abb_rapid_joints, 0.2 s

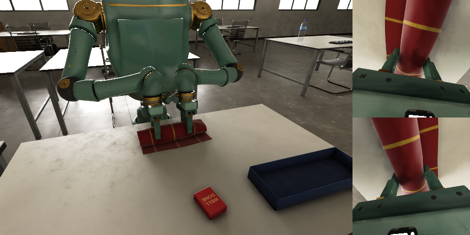R joints 49 23 -72 111 79 -121 28, 390 -61 35, 15 0 -99, 99 0 15, 56. L joints 47 23 -70 112 79 -123 26, 392 68 35, 15 0 -99, -99 0 -15, 52. Torso joints 303. Base. Camera 1029 -187 461, -83 27 -48, 31 95 0
T_ROB_R: MoveAbsJ [48.9,22.7,-72.3,111.3,79.0,-121.4,27.7], vmax, fine, tool0;
T_ROB_R: g_MoveTo 55.5;
T_ROB_L: MoveAbsJ [47.1,23.3,-69.9,111.7,78.6,-122.5,26.1], vmax, fine, tool0;
T_ROB_L: g_MoveTo 52.1;
Set_torso [303.0];
Set_base [0.0,0.0,0.0];

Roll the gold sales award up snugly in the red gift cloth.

T_ROB_R: MoveAbsJ [51.5,21.5,-70.8,106.0,89.8,-123.1,26.1], vmax, fine, tool0;
T_ROB_R: g_MoveTo 53.1;
T_ROB_L: MoveAbsJ [49.8,22.0,-68.5,106.3,89.9,-124.4,24.9], vmax, fine, tool0;
T_ROB_L: g_MoveTo 49.6;
Set_base [-0.2,0.0,0.0];
